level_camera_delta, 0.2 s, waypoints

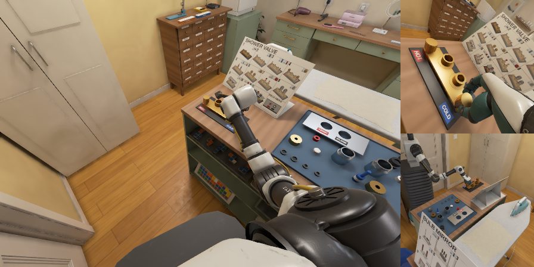R 179 571 586, 0 100 0, 28 0 96, 28, tips 16 24 124, 24 66 125, 7 67 125, -10 43 56, -22 42 51. Base. Head -25 50. Camera 643, 0 77 63, 100 0 0

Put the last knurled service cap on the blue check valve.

R501501500500546500485t503530490i498487496m499483492r500500500l501499501 B500500500 E500500
